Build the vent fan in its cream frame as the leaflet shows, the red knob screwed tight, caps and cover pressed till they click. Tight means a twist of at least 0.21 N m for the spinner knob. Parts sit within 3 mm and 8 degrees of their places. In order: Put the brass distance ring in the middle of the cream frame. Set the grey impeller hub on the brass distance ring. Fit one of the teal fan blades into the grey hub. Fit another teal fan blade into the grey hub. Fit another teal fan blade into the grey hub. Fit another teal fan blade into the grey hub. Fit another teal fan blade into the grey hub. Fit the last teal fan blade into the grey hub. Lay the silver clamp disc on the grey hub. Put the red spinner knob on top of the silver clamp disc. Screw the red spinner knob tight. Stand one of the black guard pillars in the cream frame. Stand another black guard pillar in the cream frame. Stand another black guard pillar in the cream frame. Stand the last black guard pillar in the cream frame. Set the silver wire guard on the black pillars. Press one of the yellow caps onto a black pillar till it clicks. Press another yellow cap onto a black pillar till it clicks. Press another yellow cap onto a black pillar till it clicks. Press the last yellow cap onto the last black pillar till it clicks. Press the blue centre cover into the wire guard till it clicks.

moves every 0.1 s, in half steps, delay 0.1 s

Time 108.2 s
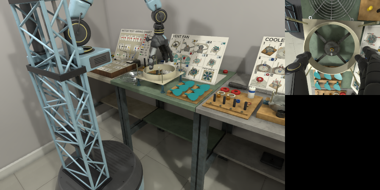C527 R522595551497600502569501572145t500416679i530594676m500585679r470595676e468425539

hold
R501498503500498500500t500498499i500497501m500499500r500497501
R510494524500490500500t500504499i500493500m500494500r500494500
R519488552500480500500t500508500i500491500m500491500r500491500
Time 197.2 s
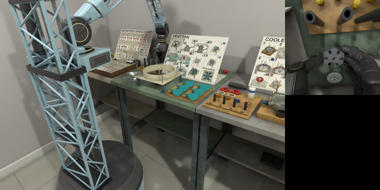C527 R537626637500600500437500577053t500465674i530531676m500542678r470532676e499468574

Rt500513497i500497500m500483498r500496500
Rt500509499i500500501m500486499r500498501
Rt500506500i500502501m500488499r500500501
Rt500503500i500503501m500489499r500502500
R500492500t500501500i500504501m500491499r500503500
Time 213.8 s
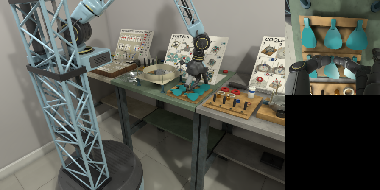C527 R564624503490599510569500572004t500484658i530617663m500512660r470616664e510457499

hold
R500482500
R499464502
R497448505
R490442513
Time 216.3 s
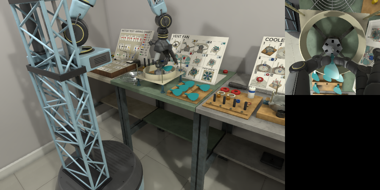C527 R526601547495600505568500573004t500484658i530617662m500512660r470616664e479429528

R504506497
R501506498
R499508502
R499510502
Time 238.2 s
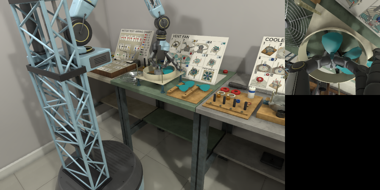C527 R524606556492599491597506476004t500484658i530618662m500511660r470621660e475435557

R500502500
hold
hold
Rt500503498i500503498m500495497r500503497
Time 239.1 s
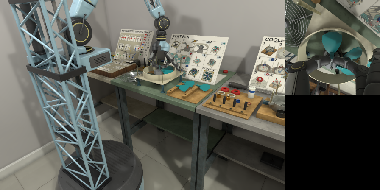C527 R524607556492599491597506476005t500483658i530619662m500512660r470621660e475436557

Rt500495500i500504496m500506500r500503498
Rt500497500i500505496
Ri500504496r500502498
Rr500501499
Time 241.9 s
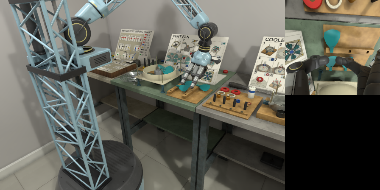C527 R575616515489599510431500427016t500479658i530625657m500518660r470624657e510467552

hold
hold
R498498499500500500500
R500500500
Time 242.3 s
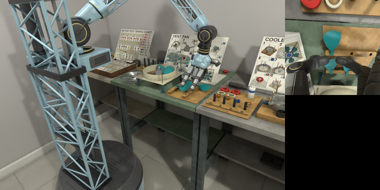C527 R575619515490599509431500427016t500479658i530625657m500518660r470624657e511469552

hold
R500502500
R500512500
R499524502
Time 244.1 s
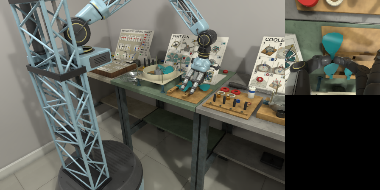C527 R575624516490599509431500427004t500485659i530625657m500512661r470624657e513473552

Rt500503497i500492506m500494496r500493506
Ri500492507m500494497r500492506
Ri500492506r500492506
Ri500492506r500492506
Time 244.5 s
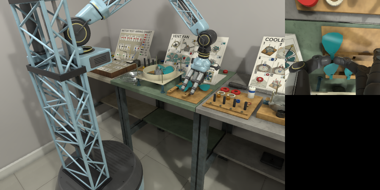C527 R575624516490599509431500427004t500484658i530618662m500512660r470618662e513473552

Ri500492506r500492505
Ri500503497r500504497
Ri500504497r500504497
Ri500504497
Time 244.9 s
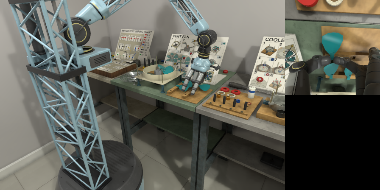C527 R575624516490599509431500427004t500484658i530611668m500512660r470611668e513473552

Ri500504497r500504497
Ri500504497r500504497
Ri500504497r500504497
Ri500504497r500504497
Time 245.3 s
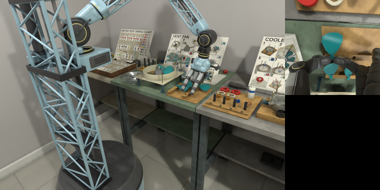C527 R575624516490599509431500427004t500484658i530619662m500512660r470618662e513473552

hold
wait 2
R500482500
R499464502
R495452502500494500500
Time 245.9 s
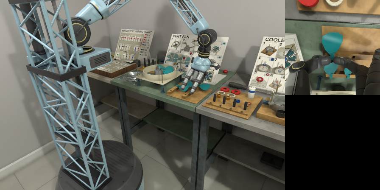C527 R575622516490599509431500427004t500484658i530621660m500512660r470621660e513472552

R487450507500484500500
R468448516500456500500e462452511
R446448527500428500500e449440513
R430454532500410500500e441434511
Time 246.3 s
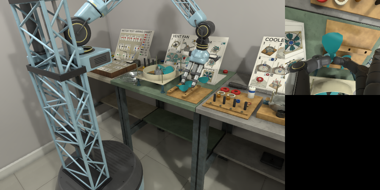C527 R571612518489599507448500415004t500484658i530621660m500512660r470621660e507464553

R427458532500406500500
R426460534500406500500
R427458537500406500500
R428456538500406500500
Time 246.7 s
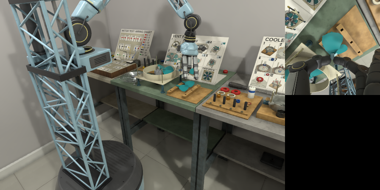C527 R556603525488599499512500401004t500484658i530621660m500512660r470621660e494450554

R433456538500406500500
R438458541500406500500
R441460545502406501500
R439462551502408501500
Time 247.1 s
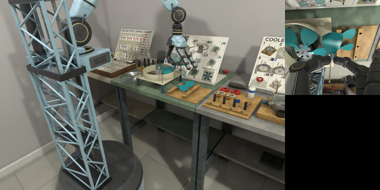C527 R543594533493599492572499430004t500484658i530621660m500512660r470621660e479436552

R435466558503408499500
R433476563503408499500
R434486561502408501500
R440500554503408504500
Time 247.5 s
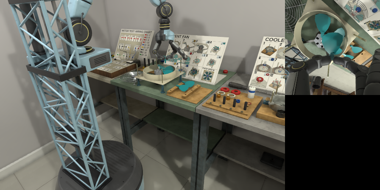C527 R530588545500600490599499490004t500484658i530621660m500512660r470621660e464426547

R448514544503408504500
R459532532503410502500
R467548523502414501500
R479556513502436501500
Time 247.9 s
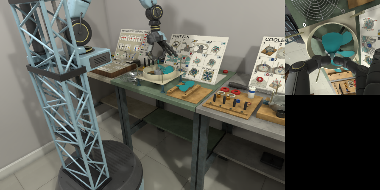C527 R520592553505600493585500553004t500484658i530621660m500512660r470621660e460423544

R488554505502462501500
R496534500502484501500
R498512499
hold
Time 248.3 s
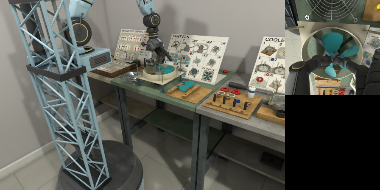C527 R518601555506600494569500573004t500484658i530621660m500512660r470621660e468427545

hold
R500504500498502499500
R499506502494502499500
R498508503
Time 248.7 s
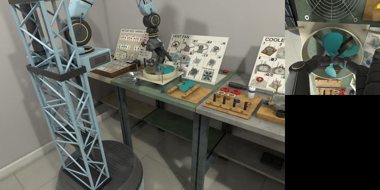C527 R518602554506600494569500572004t500484658i530621660m500512660r470621660e468427545

R501506503
R501508498
R501508498
R500510500
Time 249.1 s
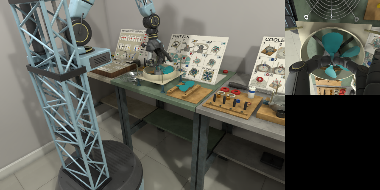C527 R518603555506599492569501572004t500484658i530621660m500512660r470621660e468428548

R498512499
R498512499
R500512500
R500510500
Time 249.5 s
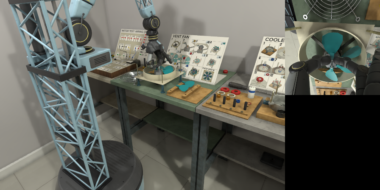C527 R517606555506599492569502572004t500484658i530621660m500512660r470621660e470430550

R500508500
hold
R500502500
hold
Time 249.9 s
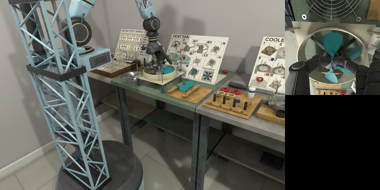C527 R518607555506599492569501572004t500484658i530621660m500512660r470621660e471431550

hold
hold
Rt500503499i500501499m500496498r500503497
Rt500501499m500498499r500501499
Rt500499500i500499500m500501500r500499501
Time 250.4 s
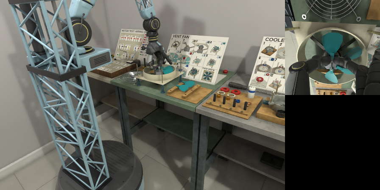C527 R518607555506599492569501572004t500484658i530621660m500512660r470621660e472431550

Ri500501500
Rt500498500m500502500r500499501
Rm500502500
Rt500495500i500503497m500506500r500502499
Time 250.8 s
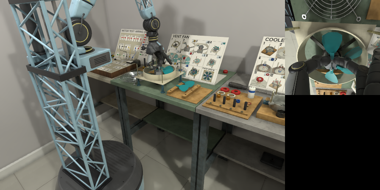C527 R518607555506599492569501572006t500483658i530620661m500513660r470621660e472431550

Rt500497500i500503497r500503498
Ri500503498r500503498
Ri500502498
R500496500i500501499m500502500r500501499
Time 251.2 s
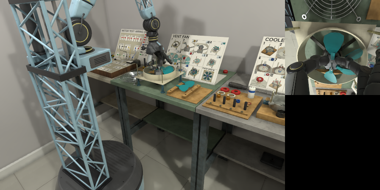C527 R518607555506599492569501572014t500480658i530623658m500517660r470624658e472431550

R501480498
R502462492
R511446472502496501500
R523442446503494504500
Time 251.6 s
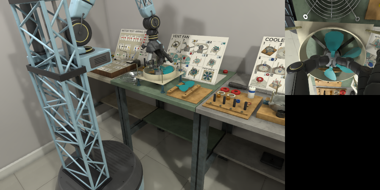C527 R518603554507599492569501572016t500479658i530624657m500519660r470624657e469428548

R537446422506492506500m500499500e486472426
R545452408507490508500e492482441
R550464402509492509500e509494452
R556480401510496510500e529506461
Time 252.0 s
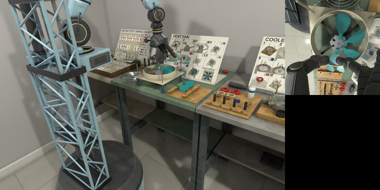C527 R524592540504600495565501576016t500479658i530624657m500519660r470625657e465423534

R555506407509500512500e555522464
R550530418509502512500e574536459
R545558440510506510500
R543578460509510509500
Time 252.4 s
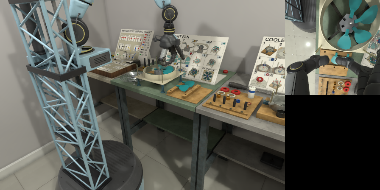C527 R534592521496600502564501577015t500479658i530624657m500518660r470625657e474426526

R543594489508512507500
R541600514506512506500
R533584523503508502500
R525562521503506499500
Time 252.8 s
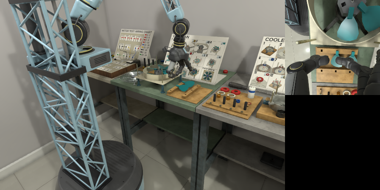C527 R543610517490599509570501572015t500479658i530624657m500518660r470625657e495440520

R511530513
R504510505
R501500503
hold
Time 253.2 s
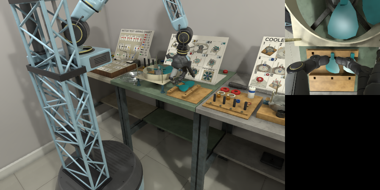C527 R547619520490599510571500570015t500479658i530624657m500518660r470625657e501447520

hold
R500510500
R502522501
R503528499
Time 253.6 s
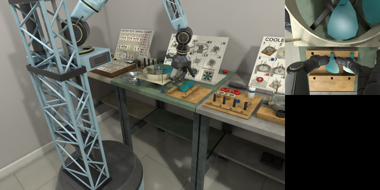C527 R547619520491599510571500570015t500479658i530624657m500518660r470625657e502447520

R501524498
R498514499
hold
hold
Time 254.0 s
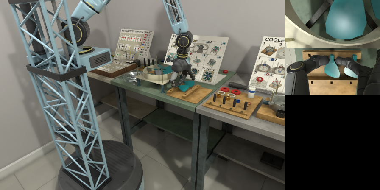C527 R547624520490599510571500570015t500479658i530624657m500518660r470625657e505451519

hold
Rt500503499m500497500
Rt500505499m500495500
hold
Rt500504500m500495500
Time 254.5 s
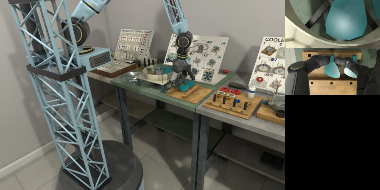C527 R547624520490599510571500570009t500482658i530624657m500515660r470625657e505451519

Rt500503500m500495500
Rt500504500m500495500
Rt500500499m500499499
Rt500502498i500496504m500496497r500497503
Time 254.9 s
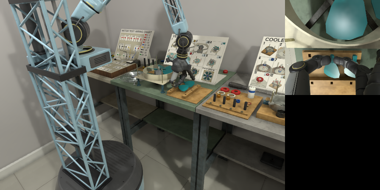C527 R547624520490599510571500570004t500484659i530624657m500512661r470625657e505451519

R500500500t500503497i500493506m500495496r500493506
Rt500503498i500493506r500493506
Rt500504498i500492506m500494497r500492506
Ri500492506r500492506
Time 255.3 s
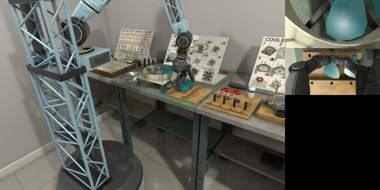C527 R547624520490599510571500570004t500484658i530618663m500512660r470618663e505451519

Ri500492506r500492506
Ri500492505r500492505
Ri500492505r500492505
Ri500504497r500504497
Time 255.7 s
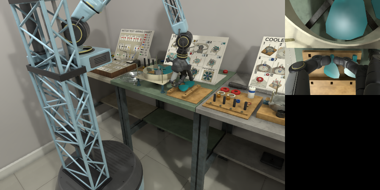C527 R547624520490599510571500570004t500484658i530607670m500512660r470608670e505451519

Ri500504497r500504497
Ri500504497r500504497
Ri500504497r500504497
Ri500504497r500504497
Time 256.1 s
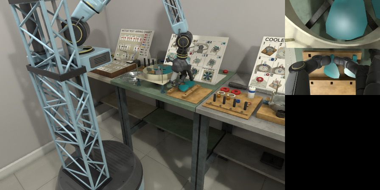C527 R547624520490599510571500570004t500484658i530610668m500512660r470611668e505451519

Ri500504497r500504497
Ri500504497r500504497
hold
hold
hold
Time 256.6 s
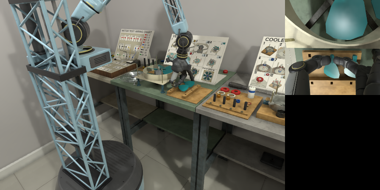C527 R547624520490599510571500570004t500484658i530616663m500512660r470617663e505451519

R500482500
R500464500
R499446502500502500500
R497438505498510499500
R491420520497532501500
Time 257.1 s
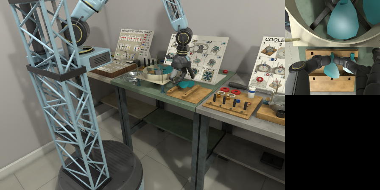C527 R547618520491599510572499570004t500484658i530616663m500512660r470617663e501446520

R478406536496556500500
R459414544494566499500
R446438548492566498500
R438466550494562499500e424462563
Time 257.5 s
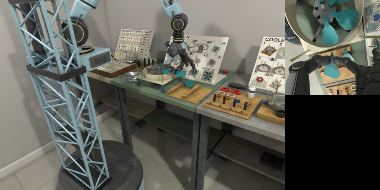C527 R542600526495599510591500543004t500484658i530616663m500512660r470617663e485434528

R434482552494558499500e435472560
R432492551493554501500
R435500551495550502500
R441510547495542502500
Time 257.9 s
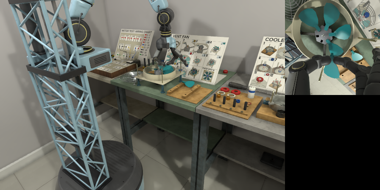C527 R529595536500600507600500501004t500484658i530616663m500512660r470617663e471427539

R458522534497528501500
R478534520499514502500
R493528505
R499514502
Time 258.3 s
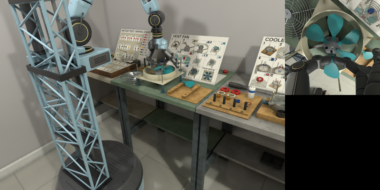C527 R521599544501600505598500479004t500484658i530616663m500512660r470617663e468427546

hold
hold
R500502496504508497500
R497506494509514496500
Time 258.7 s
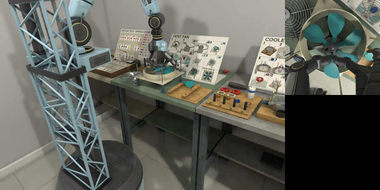C527 R520601544501600505598500479004t500484658i530616663m500512660r470617663e470428547

R497508494509512496500
R501508498
R501508503
R499508502
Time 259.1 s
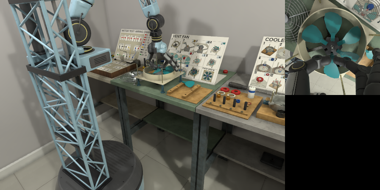C527 R520603543503599510596499472004t500484658i530616663m500512660r470617663e472428541

R501510498500498500500
R500512500
R500512500500496500500
R501510498500494500500
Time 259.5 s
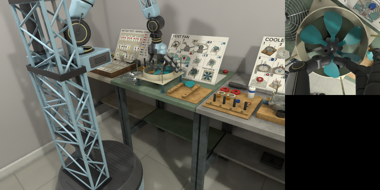C527 R520605543503599509596499473004t500484658i530616663m500512660r470617663e474429540

R503510499500494500500
R502508501500496500500
R502506501
hold
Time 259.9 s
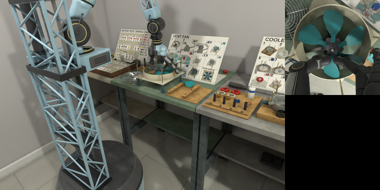C527 R521607543503600510597500476004t500484658i530616663m500512660r470617663e477430540

R500500500
hold
hold
hold
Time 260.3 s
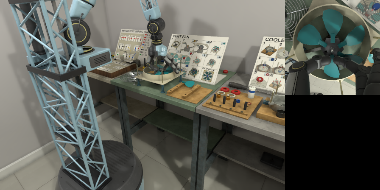C527 R521607543503599510597499476004t500484658i530616663m500512660r470617663e477430540

Rt500503498i500503497m500495497r500503497
Rt500501499i500501499m500498499r500501499
Rt500499500i500499501m500501500r500499501
hold
Rt500499500i500499501m500502500r500499501
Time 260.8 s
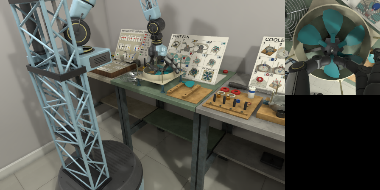C527 R521607543503599510597499476005t500484658i530617663m500512660r470618663e477430540

Rt500496500i500503498m500505500r500503498
Rt500495500i500506496m500506500r500505496
Rt500497500i500506495r500506496
Ri500504497r500504496
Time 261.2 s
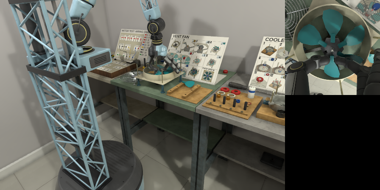C527 R521607543503599510597499476013t500480658i530622660m500517660r470621660e477430540

Ri500502498
R500498500i500505496r500502498
R501484498r500503497
R503466495500506500500i500502498r500503497
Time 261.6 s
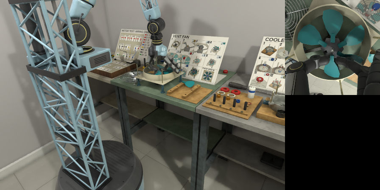C527 R521607543503599510597499476016t500479658i530624658m500519660r470621661e477430540

R516464484497528501500r500505496
R534472473495552502500r500505496
R550488464493572505500
R559496460492584507500
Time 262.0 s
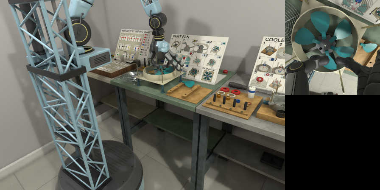C527 R525600539504600507588499453016t500479658i530625657m500519660r470623659e471428543

R563500462491590509500
R564502467490590510500
R563504469491588511500e536566587
R561510468493588512500e546574574
